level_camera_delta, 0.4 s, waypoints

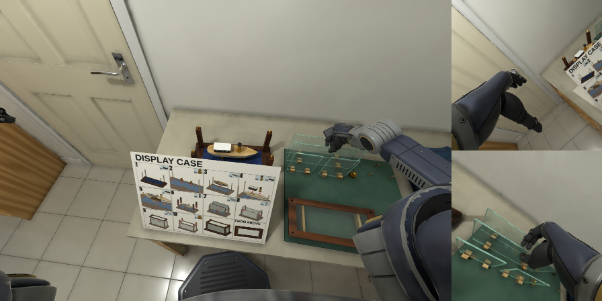R 383 596 410, 1 100 -1, 16 1 99, 13, tips 15 33 124, 24 61 125, 6 61 125, -10 40 66, -21 39 60. L -453 301 215, 8 98 19, -36 21 -91, 96, tips 15 12 123, 21 -106 124, 4 -106 125, -13 -107 122, -28 -104 102. Base. Head -9 56. Camera 1533, 0 83 55, 100 0 0

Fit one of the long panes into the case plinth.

R499509500500500500501t500500500i500500500m500500500r500499500l499500499 L500500500 B500500500
